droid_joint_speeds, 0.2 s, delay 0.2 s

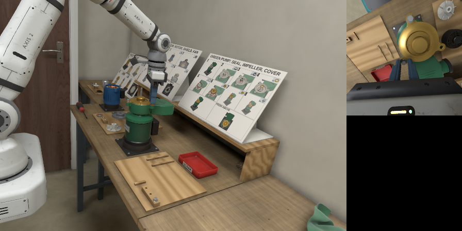R joints -11 22 98 0 60 27, 572 102 1008, 0 0 -100, 27 96 0, 16. Torso joints 455. Camera 137 -709 1292, 52 78 -35, 85 -51 14

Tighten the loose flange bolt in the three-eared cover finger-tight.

[-0.01, -0.02, 0.03, -0.03, -0.04, -2.05, 0.86, 0.000]
